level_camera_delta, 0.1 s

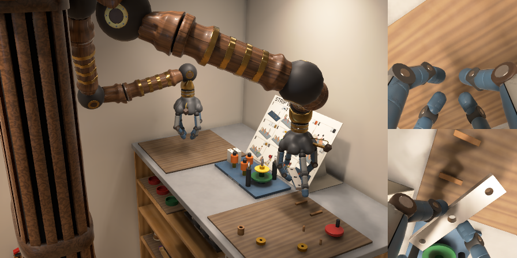R 359 718 1365, 0 100 0, -100 0 -5, 24, tips 0 -22 178, 123 0 174, 0 21 177, -121 0 175. L -31 718 1786, 0 100 0, -75 0 -66, 33, tips 0 26 178, 27 0 179, 0 -26 178, -27 0 179. Base. Camera 826, 0 36 93, 100 1 0

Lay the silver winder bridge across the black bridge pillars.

R482491525500518500485t500519489i498500501m499473483r501500500 L500500500t500500500i500500501m500500500r501500500 B500500500
